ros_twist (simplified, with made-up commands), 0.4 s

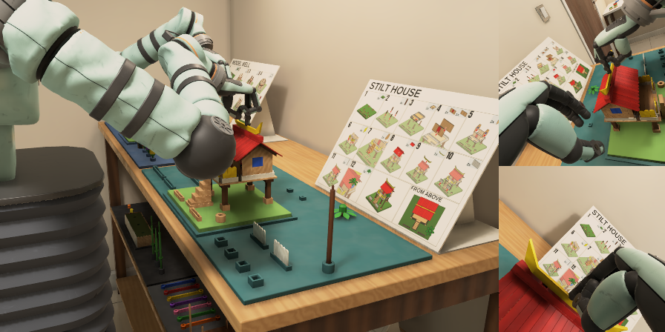R 480 1 196, 31 7 -95, 95 -1 31, 0, tips 18 37 68, 14 40 104, 5 37 63. L 468 177 241, -18 -26 -95, -61 78 -10, 30, tips 12 -18 105, 18 -61 105, 4 -60 106. Base. Camera 77 -902 388, 40 87 -28, 91 -41 0

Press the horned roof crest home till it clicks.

right_twist: {linear: {x: 0.000, y: 0.003, z: 0.028}, angular: {x: -0.06, y: 0.26, z: -0.02}}
right_gripper: {position: 0.000}
right_thumb: {thumb_x: 0.000, thumb_y: 0.000, thumb_z: 0.000}
right_index: {index_x: 0.000, index_y: 0.002, index_z: 0.001}
right_middle: {middle_x: 0.000, middle_y: 0.000, middle_z: 0.000}
left_twist: {linear: {x: 0.001, y: 0.000, z: 0.000}, angular: {x: 0.00, y: 0.00, z: 0.00}}
left_gripper: {position: 0.030}
left_thumb: {thumb_x: 0.000, thumb_y: 0.000, thumb_z: 0.000}
left_index: {index_x: 0.000, index_y: 0.000, index_z: 0.000}
left_middle: {middle_x: 0.000, middle_y: 0.000, middle_z: 0.000}
cmd_vel: {linear: {x: 0.000, y: 0.000}, angular: {z: 0.000}}
